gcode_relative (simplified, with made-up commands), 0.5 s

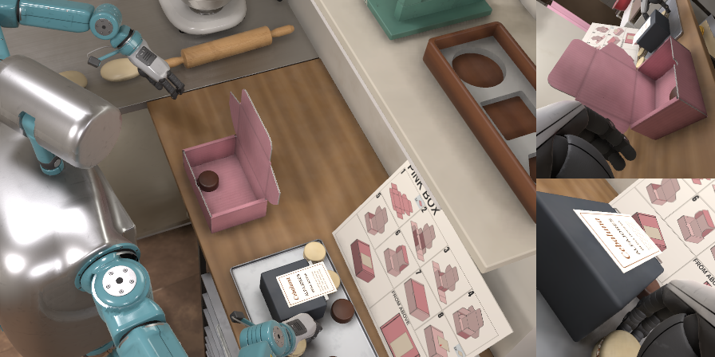R 342 -377 932, 0 0 -100, 100 3 0, 45, tips 16 14 124, 21 74 125, 4 75 125. L 409 291 1061, 30 -6 -95, -35 92 -17, 36, tips 15 -21 124, 21 -72 125, 4 -72 125. Base. Camera -64 -740 2353, 35 44 -83, 83 -55 6

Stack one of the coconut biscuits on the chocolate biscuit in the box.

T1 G91 G1 X6.5 Y-4.8 Z67.5 A0.0 B0.0 C6.3 S30.5
T2 G91 G1 X0.0 Y0.0 Z0.0 A0.0 B0.0 C0.0 S36.4
